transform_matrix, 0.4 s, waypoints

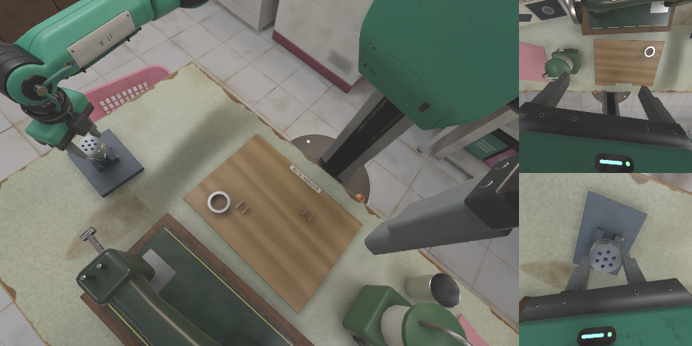R 779 -340 105, 1 -1 -100, -81 -59 0, 49. L 608 187 508, 0 0 -100, 0 -100 0, 110. Camera 692 87 637, -33 -24 -91, -78 61 12
right matrix: 0.587 -0.810 0.010 0.779 -0.810 -0.587 -0.011 -0.340 0.015 -0.002 -1.000 0.105; gripper: 0.049
left matrix: 1.000 -0.001 -0.002 0.608 -0.001 -1.000 0.000 0.187 -0.002 0.000 -1.000 0.508; gripper: 0.110

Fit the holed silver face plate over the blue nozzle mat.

right matrix: 0.587 -0.809 0.009 0.779 -0.809 -0.587 -0.013 -0.340 0.016 0.000 -1.000 0.103; gripper: 0.063
left matrix: 1.000 -0.001 -0.001 0.609 -0.001 -1.000 0.001 0.187 -0.001 -0.001 -1.000 0.508
